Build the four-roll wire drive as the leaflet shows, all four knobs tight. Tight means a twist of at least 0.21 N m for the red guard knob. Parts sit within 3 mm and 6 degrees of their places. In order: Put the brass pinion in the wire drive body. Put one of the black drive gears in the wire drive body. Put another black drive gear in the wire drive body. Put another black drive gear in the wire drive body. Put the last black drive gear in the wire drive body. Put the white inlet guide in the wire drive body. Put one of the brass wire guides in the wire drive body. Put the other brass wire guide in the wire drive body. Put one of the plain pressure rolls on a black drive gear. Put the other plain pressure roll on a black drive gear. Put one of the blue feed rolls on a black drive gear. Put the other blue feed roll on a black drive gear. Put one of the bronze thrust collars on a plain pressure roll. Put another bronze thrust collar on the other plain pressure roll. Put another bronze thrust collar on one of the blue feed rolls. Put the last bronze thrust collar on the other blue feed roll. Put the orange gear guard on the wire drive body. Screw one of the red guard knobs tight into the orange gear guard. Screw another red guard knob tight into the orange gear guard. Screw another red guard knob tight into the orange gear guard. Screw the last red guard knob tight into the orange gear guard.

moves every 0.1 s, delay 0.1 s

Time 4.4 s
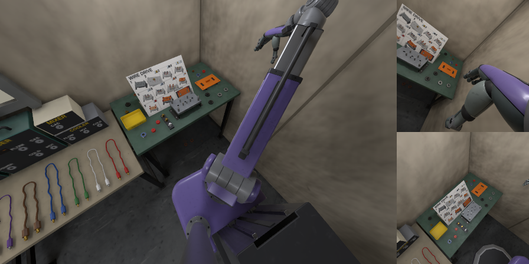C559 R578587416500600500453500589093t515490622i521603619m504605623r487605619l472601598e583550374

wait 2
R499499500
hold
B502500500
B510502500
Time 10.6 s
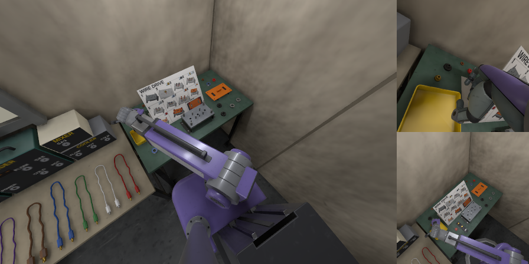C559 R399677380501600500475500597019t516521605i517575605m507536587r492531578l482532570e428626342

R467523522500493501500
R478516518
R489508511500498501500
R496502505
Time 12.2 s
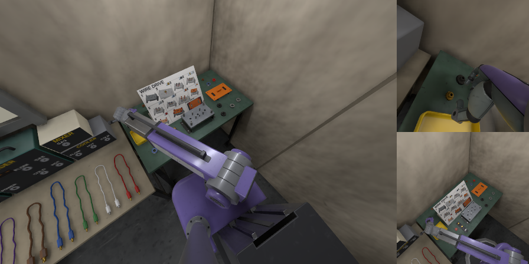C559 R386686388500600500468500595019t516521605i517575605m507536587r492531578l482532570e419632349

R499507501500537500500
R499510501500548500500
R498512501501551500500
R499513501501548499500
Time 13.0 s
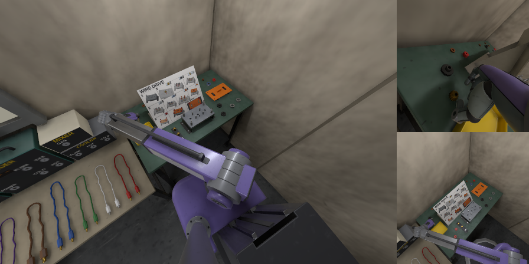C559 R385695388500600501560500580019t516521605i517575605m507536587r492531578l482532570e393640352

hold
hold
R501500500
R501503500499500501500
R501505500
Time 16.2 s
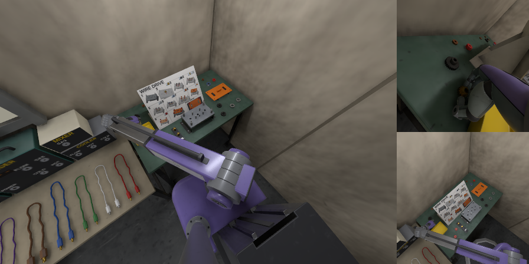C559 R385704389500600500561501579008t517528604i518565605m507536587r492531578l482532570e393648353

Rt501503500i501495499
Rt500502500i500499500
Rt500501499i500498499m500500499
Rt500503498i501495497m500499496r500499496l501500497
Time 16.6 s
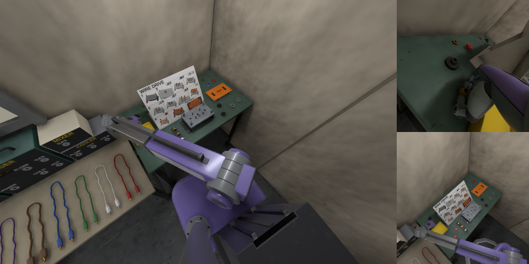C559 R385704389500600499561501579006t518529604i518563605m507536587r492531578l482532570e393648353

Rt500505497i501493496m500498496l502499496
Rm500498496r500499496
Rt500506498i501492497m500498496r500499496l502499496
Rm500498496r500499496l501499496
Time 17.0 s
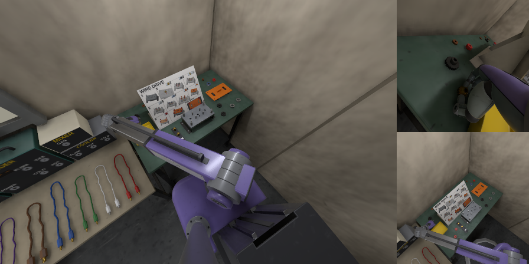C559 R385704389500600499561501579003t518530604i518563604m507534582r492530574l483531566e393648353

Rm500499496r500499496l501499496
Rm500499496r500499496l501499496
R501496499t500505497m500499496r500499496
R501487499501500499500m500499496r500499496l500500498
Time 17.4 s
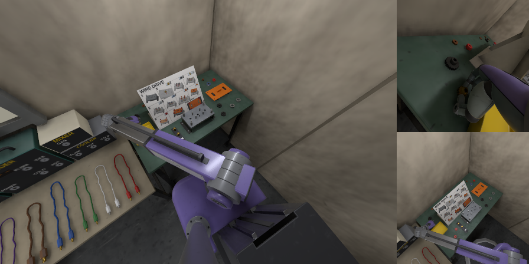C559 R385703389500600500562501579002t518531605i518563605m507532576r492528569l484530560e393648353

R504475498501502499500m500499496r500499496
R512464493500505500500
R525461484500509500500m500500497r500500497l500501499
R541471473500515500500
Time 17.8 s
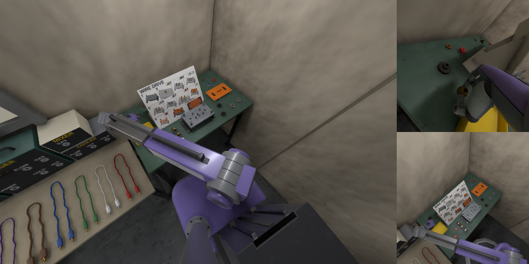C559 R391691385500600500568500573002t518531605i518563605m507531572r492528566l483530558e395638351

R554481467500521500500
R562488467500523500500m500501498r500501498l501501499
R566489474500522499500
R568489485499519499500
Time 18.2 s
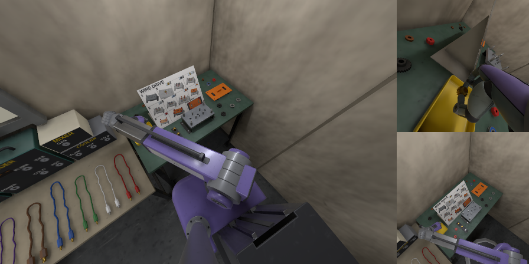C559 R411686374499600501584500554002t518531605i518563605m507532570r492529565l483531557e412632344

R569489496499516499500
R570488507499513499500
R570488515500511499500
R569489519500510499500
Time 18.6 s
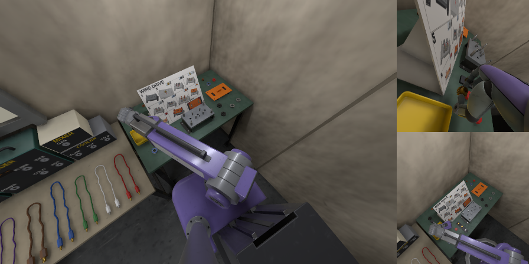C559 R437682375499600500593500538002t518531605i518563605m507532570r493529565l483531556e433628347

R569489521500509499500
R568489522500508499500
R569489522500508499500
R569489522501508499500
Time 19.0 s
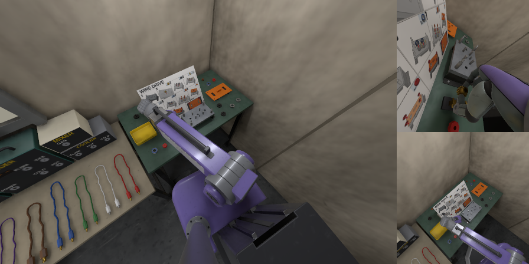C559 R463678383500600500596501527002t518531605i518563605m507532570r493529565l483531556e455625355

R569489522501508499500
R568489522500508499500
R566492522500508499500
R560499520501507499500
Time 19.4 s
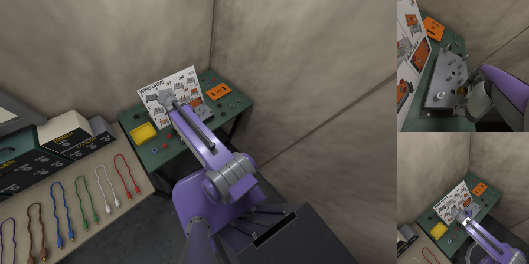C559 R488674392499600499599501517002t518531605i518563605m507532570r493529565l483531556e475621363

R547507516501505499500
R528514509
R513516504
R504511501
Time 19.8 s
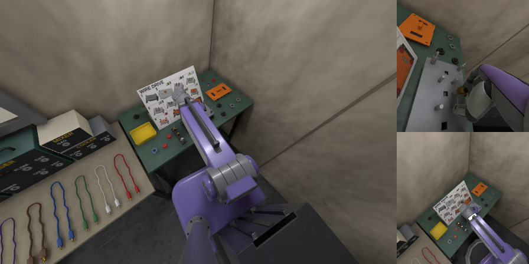C559 R501679396500600500599500512002t518531605i518563605m507532570r493529565l483531556e485625366

hold
hold
hold
R501500501
R501500503
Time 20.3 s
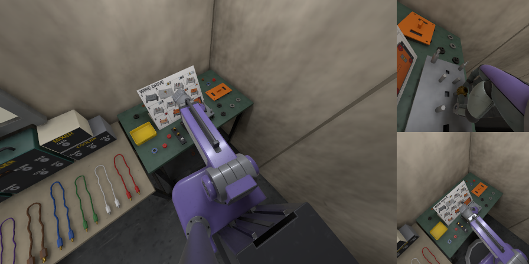C559 R501680396500600500599500512002t518531605i518563605m507532570r493529565l483531556e485626367

R501501504
R501502503
R501503501
R501504500
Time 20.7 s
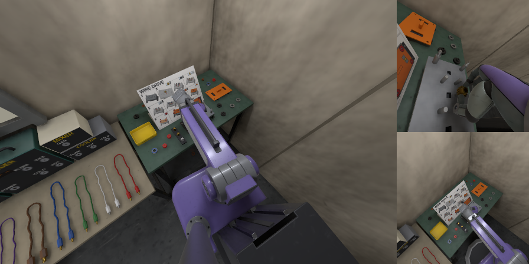C559 R501681397500600500599500512002t518531605i518563605m507532570r493529565l483531556e485627368

R500505499
R500506500
R500506500
R501506500
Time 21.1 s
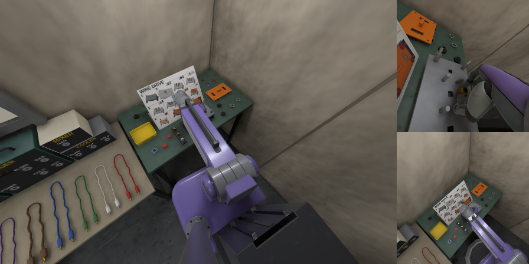C559 R501683397500600500599500512002t518531604i518563605m507532570r493529565l483531556e485629368

R501506499
R501506500
R501506500
R500506500
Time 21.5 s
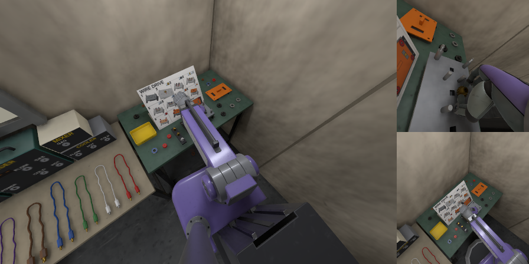C559 R501685397500600500599500512002t518531604i518563605m507532570r493529565l483531556e485631368

R500505500t499505496r499500498
hold
hold
R501500500t499504498i501493497
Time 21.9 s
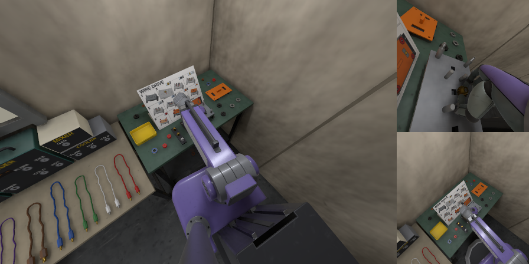C559 R501687397500600500599500512002t518531604i518563605m507532570r492529564l483531556e485632368

Rt500502499i501497499r500500499
R501499500t500499500i500501500r501500500
Rr500500501
R501499500t500499500r499500500
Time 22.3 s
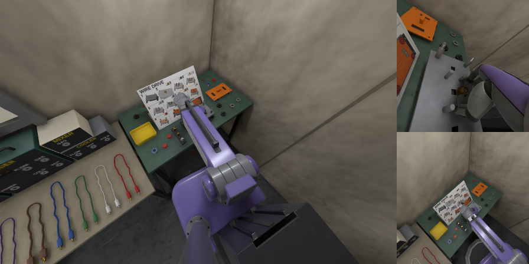C559 R501686397500600500599500512004t517530604i518565606m507532570r493529564l483531556e485632368

R501496500t500499500i500501500r499500500
R501487500t500497500i499502500r500500499
R503478502t499493500i499507500m500500504r500500502l500500502
R515472514t499492501i499509500m500501510r500501505l499500505
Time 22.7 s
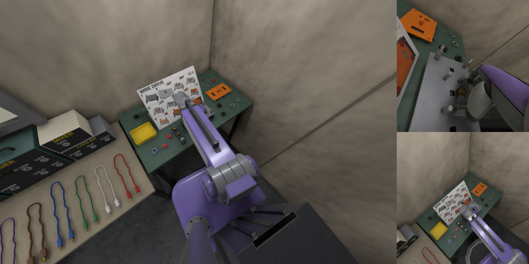C559 R502682398500600500599500512009t517526604i517568606m507532570r492528565l483531557e485628368

R529474527499501500500t499491502i499510500m500501511r499501506l499500509
R542482540i499507499m499502510l500500505
R548493545500500500500m499503507r500501503l500501507
R551502548m500503505r500501503l500501506
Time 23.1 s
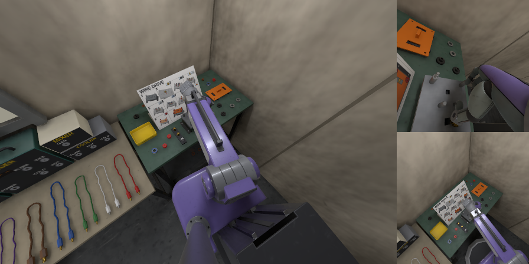C559 R515675411500600499599500511024t516518606i516578605m506535584r492530572l482531564e496622380

R551510547r500501503
R545524543r500501503l500501504
R541537538m500500501r500501503
R535542533
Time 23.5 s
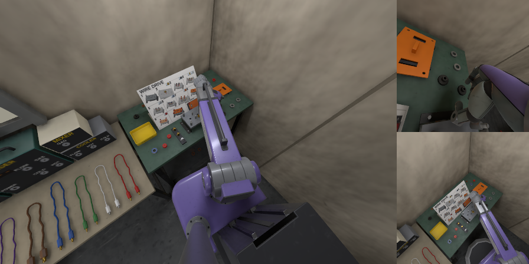C559 R533683428500600499599501512025t516517606i516578605m507536586r492531577l482532570e510629397

R530540527
R521533519
R512525511
R505514504
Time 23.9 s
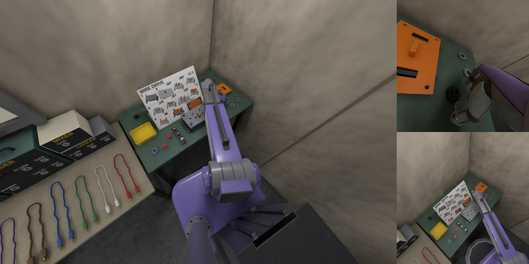C559 R542696436500600499599500512025t516517606i516578605m507536587r492532578l482532570e517641405

hold
hold
hold
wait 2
R499500499
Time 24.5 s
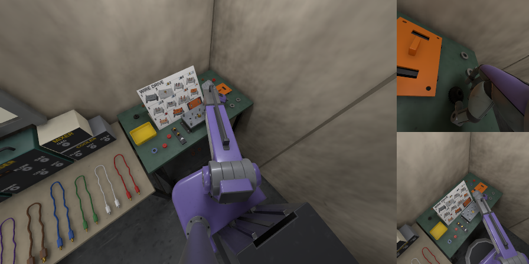C559 R542698437500600500599500512025t516517606i516578605m507536587r492532578l482532570e517642405

hold
hold
hold
R500506500
R500513501
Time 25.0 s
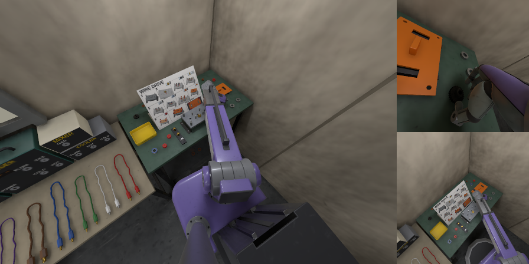C559 R542699436500600500599500512025t516517606i516578605m507536587r492532578l482532570e517643405

R500516501
R501513500
R501507499
hold
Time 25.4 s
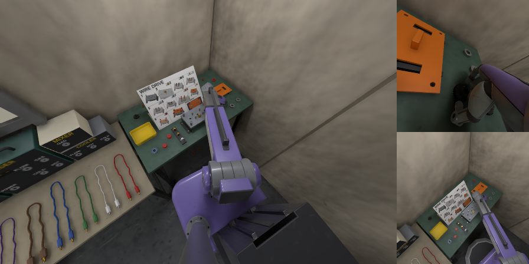C559 R542704437500600500599500512025t516517606i516578605m507536586r492532578l482532570e517647406

hold
Rt500502499i500498500
Rt501504498i501495500
Rt501504498
Rt501504498i501495500
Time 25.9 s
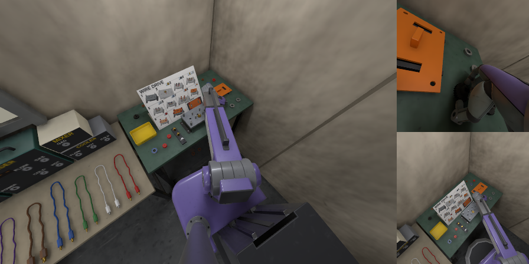C559 R542704437500600500599500512019t517521605i517574605m507536586r492532578l482532570e517647406

Rt500505499i500495500
Rt499500500i500495500
Rt500502499i500498499
Rt500507498i501495497m500499497r500499496l501499497
Rt501510497i502492496m500498496l502499496
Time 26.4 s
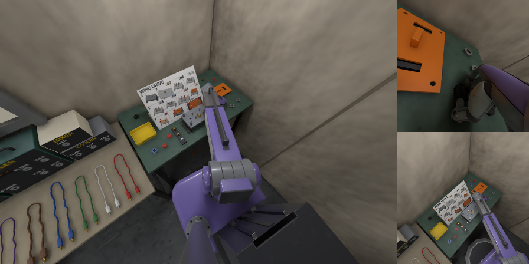C559 R542704437500600500599500512016t517523604i517572605m507536586r492531577l482532570e517647406

Rt500507499i501494498m500498496r500499496
Rt500505499i500496499m500498496r500499496l502500496
Rm500498496r500499496l501499496
Rm500499496r500499496l501499496
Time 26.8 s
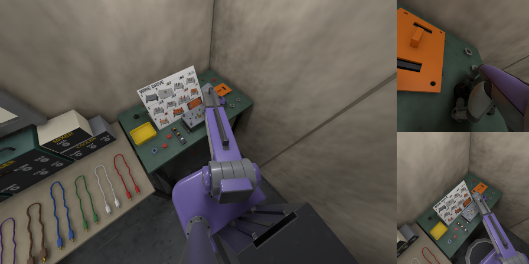C559 R542704437500600500599500512014t517523604i517572605m507533580r492530572l483531564e517647406

Rm500499496r500499496l501499496
Rm500499496r500499496
Rm500499496r500499496
R500495499m500500497r500499496l500501499
R500487499
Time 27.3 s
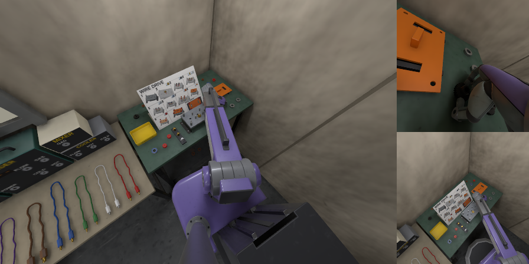C559 R542704437500600500599500512013t517524604i517572605m507532575r492529568l484530560e517647406

R495476495501502501500m500501498l500501499
R488465487501506501500
R479457478500509500500i501495498m500500498r499501498
R473453472500512500500t501506498i501494498m500500498
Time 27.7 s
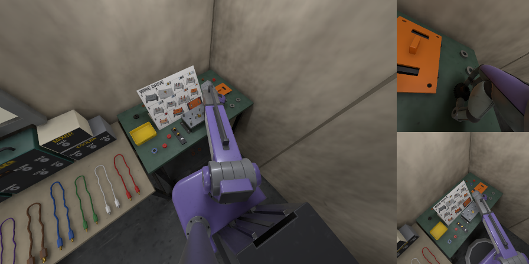C559 R539694434499600501600501507014t517524604i517572605m507533572r492528566l483531558e513636402

R468453468500513500500t501507498i501493498r500501498l501500500
R467455465499515500500t501508497i501492497r500500497
R464464462499516500500t501510497i502491497m500500499l501500500
R459476458499518500500i502490496
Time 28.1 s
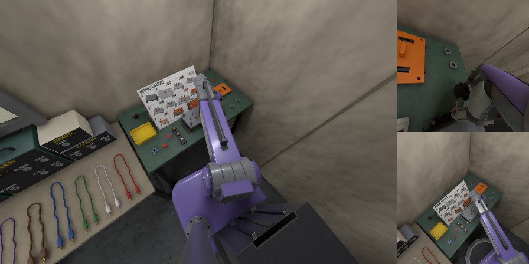C559 R527676421500600501599500489014t517524604i517572605m507533571r492529565l483531557e502622394

R458491458499518500500
R462503462499517501500
R471511470499513501500
R480514480499509501500
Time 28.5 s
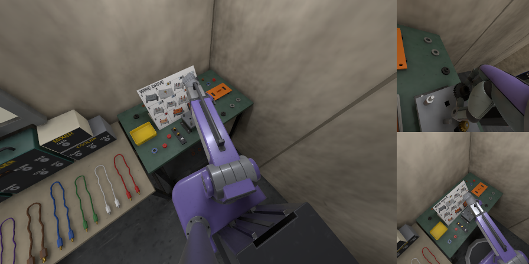C559 R511673406500600501594500467013t517524605i518571605m507533570r492529564l483531557e491622387

R490511489499505501500
R496506495
R500502498499501500500
hold
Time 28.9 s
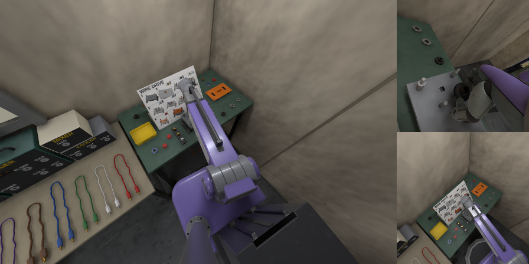C559 R507677402499600501592501461013t517524605i518571605m507533570r492529564l483531557e489624385

R501499500
hold
hold
R501499500
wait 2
R501500500
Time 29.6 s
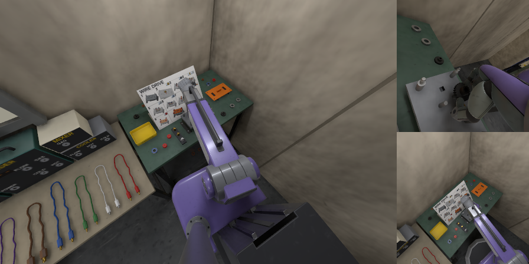C559 R507677402500600500592500461013t517524605i518571605m507533570r492529564l483531557e489624386

R500501500
R500503499
R500505499
R501505499
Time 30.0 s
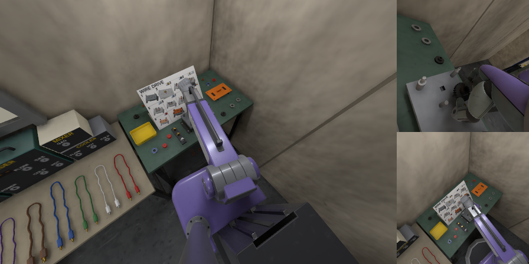C559 R507679402500600500592500461013t517524605i518571605m507533570r492529564l483531557e489626386

R501505500
R501506500
R501507500t501511496i501491498
R501506500
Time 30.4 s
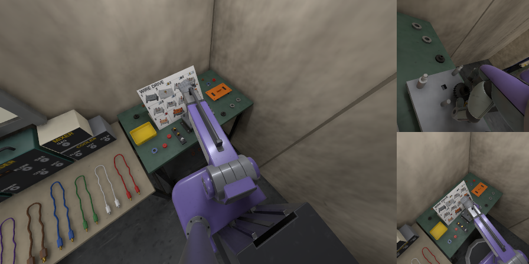C559 R507681402500600500592500461013t517523605i518571605m507533570r492529564l483531557e489628386

R501505500
R501505500
R501505500
R501505500
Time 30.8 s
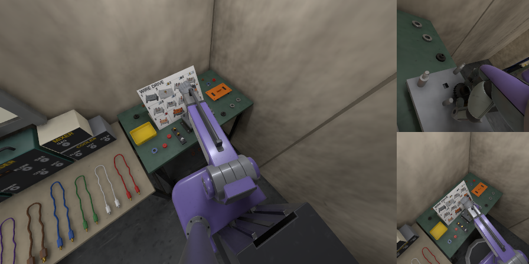C559 R507683402500600500592500461013t517524605i517571605m507533570r492529564l483531557e489629386

R501506500
R501506499
R501506499
R501504500
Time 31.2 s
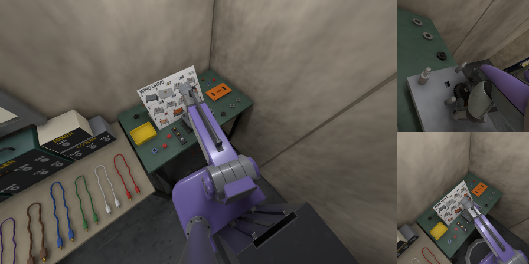C559 R507686402500600500592500461013t517523605i517571606m507533570r492529564l483531557e489632386

R501502500
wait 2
Rt501505498i501495498r500500499
R501500500t500500501i500499500r500500499l500500499
R501499500t500499500i500501500r499500500l499500500
Rr499500500l500500501
Rt500499500i500501500r500500501l501500501
R501496499t500499501i500501500r501500500l501500500
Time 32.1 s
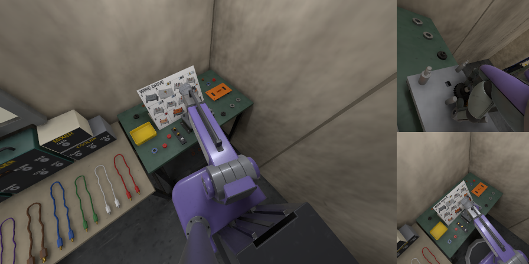C559 R507686402500600500592500461016t517522604i517573606m507533570r492529565l482531557e489632386

R501487499t499495502i499505500m500500501l501500501
R504476501t499494502i499506499m500501508r500500504l500501504
R519468506t499496501i499504499m500502509r499502509l500501506
R537467512t500499500m500502509l499501510
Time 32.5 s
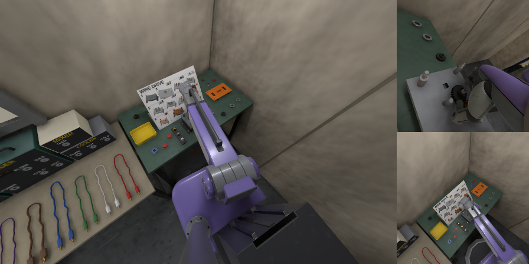C559 R508680402500600500592500461023t516517607i516578605m507533575r493529567l483531559e491625387

R553484516m500502508r499502508l499501507
R561506519m499502507l500501506
R560527519l500501502
R555538518m500501503l500500503
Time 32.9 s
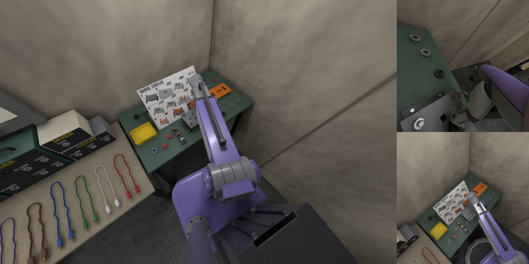C559 R528676409499600500592501461025t516517606i516579605m506536585r491531577l482532568e508625393

R548542515r500500501l500500501
R540541512l500500501
R527535508l500500501
R514526504
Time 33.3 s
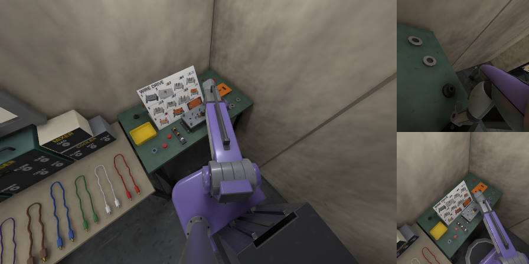C559 R546692415499600500592501461025t516517606i516579605m506536587r491531578l482532569e521638398

R505515501
hold
hold
hold
